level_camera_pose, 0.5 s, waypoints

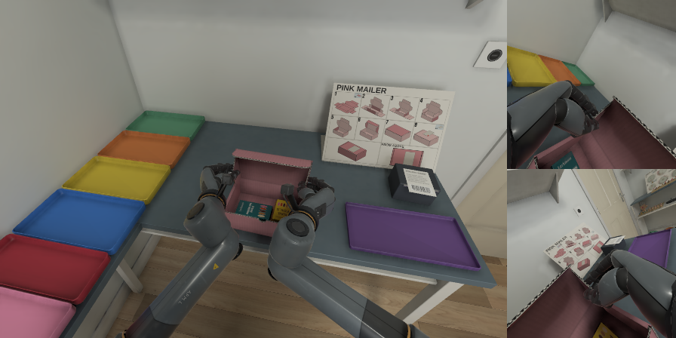R 144 454 458, -16 34 93, 99 0 17, 4, tips 16 36 123, 24 58 126, 6 56 126, -13 51 120. L -59 453 508, 59 34 73, 78 1 -63, 3, tips 16 -37 124, 24 -57 126, 6 -55 127, -13 -50 120. Base. Head 9 41. Camera 1402, 0 66 75, 100 0 0
R536613365484534593599500517004t500500500i500500500m500500500r500500500 L485613377559534573578501437003t500500500i500500500m500500500r500500500 B500500500 E500500

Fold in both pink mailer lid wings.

R535616364482535592598500519000t503507498i499488496m500498499 L486616375561533572576500435000t501490497i499512496m500505497 E504501
